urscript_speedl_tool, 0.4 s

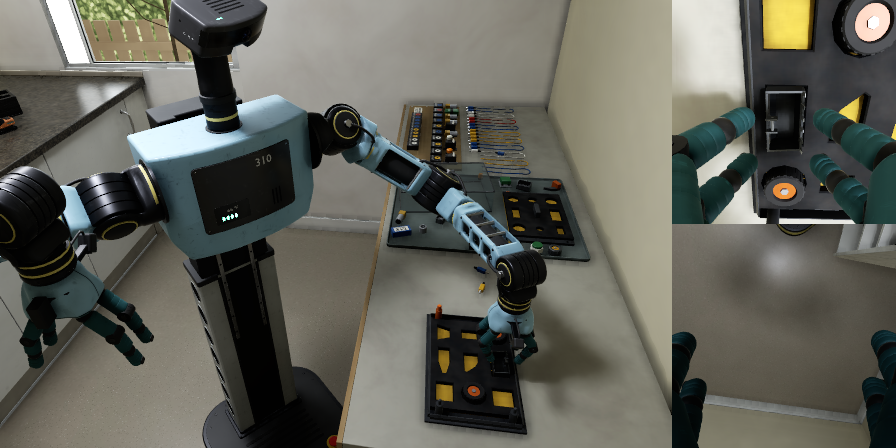R -348 480 423, 0 100 0, 100 0 -1, 112, tips 19 -66 131, 19 66 131, -19 66 131, -19 -66 131. L 308 810 665, 1 100 0, -99 1 16, 37, tips 18 27 131, 19 -27 131, -19 -27 131, -19 27 131. Base. Camera 881, -3 58 82, 100 5 0

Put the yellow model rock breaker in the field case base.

speedl(in_tool([-0.001, 0.000, 0.000, 0.00, 0.00, 0.00]), a=5) # right
rq_move(0) # right
set_thumb([0.000, 0.000, 0.000]) # right
set_index([0.000, 0.000, 0.000]) # right
set_middle([0.000, 0.000, 0.000]) # right
set_ring([0.000, 0.000, 0.000]) # right
speedl(in_tool([-0.172, -0.026, -0.050, -0.01, 0.01, -0.59]), a=5) # left
rq_move(169) # left
set_thumb([0.000, 0.000, 0.000]) # left
set_index([0.000, 0.000, 0.000]) # left
set_middle([0.000, 0.000, 0.000]) # left
set_ring([0.000, 0.000, 0.000]) # left
set_base([0.000, 0.000, 0.000])
